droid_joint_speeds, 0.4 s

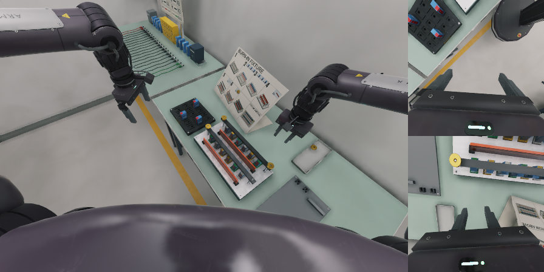R joints 110 53 -127 98 -68 9 -6, 486 -309 166, 0 1 -100, 66 75 1, 39. L joints 127 45 -132 97 -72 24 37, 508 283 274, 0 -1 -100, -99 16 0, 110. Torso joints 848. Base. Camera 126 5 695, 54 4 -84, 7 -100 0

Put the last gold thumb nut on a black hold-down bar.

[0.00, 0.18, -0.08, -0.31, -0.01, 0.07, -1.18, 0.64, 0.01, 0.00, 0.00, 0.00, -0.01, 0.01, 0.00, 0.00, -0.006, 0.000, 0.000, 0.000]
